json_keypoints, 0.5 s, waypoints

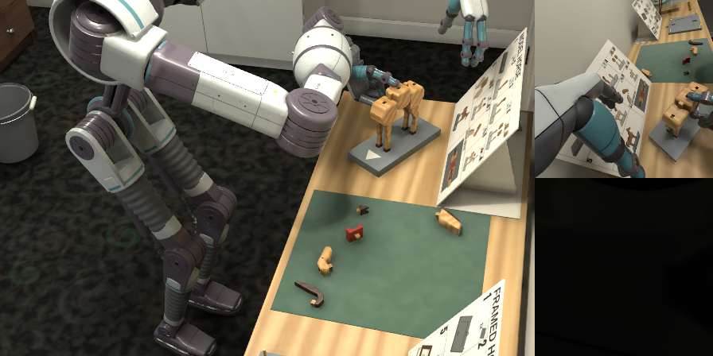R 594 203 156, 97 -24 1, 2 2 -100, 29, tips 22 23 153, 22 89 154, 9 55 79. L 715 336 248, -21 -10 -97, -66 75 6, 119, tips 21 14 152, 30 -130 154, 6 -130 154. Camera 1038 -1330 1290, -35 66 -66, 91 41 -7
{"right": {"points": [477.9, 231.9, 154.4, 593.9, 202.7, 180.2, 594.8, 203.6, 131.5], "thumb": [22.3, 22.8, 153.5], "index": [22.1, 88.8, 154.4], "middle": [8.8, 55.0, 78.8]}, "left": {"points": [739.8, 348.5, 364.9, 669.4, 388.7, 252.4, 760.8, 284.3, 243.9], "thumb": [21.4, 13.6, 151.9], "index": [29.9, -129.6, 153.6], "middle": [5.8, -130.1, 154.5]}}

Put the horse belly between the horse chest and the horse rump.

{"right": {"points": [477.7, 231.6, 141.8, 593.9, 202.6, 160.4, 594.6, 203.3, 126.5], "thumb": [22.3, 47.8, 148.5], "index": [25.1, 65.9, 148.6], "middle": [8.8, 56.0, 78.8]}, "left": {"points": [739.7, 348.4, 365.6, 669.4, 388.5, 253.0, 760.8, 284.1, 244.5], "thumb": [21.4, 13.5, 151.9]}}
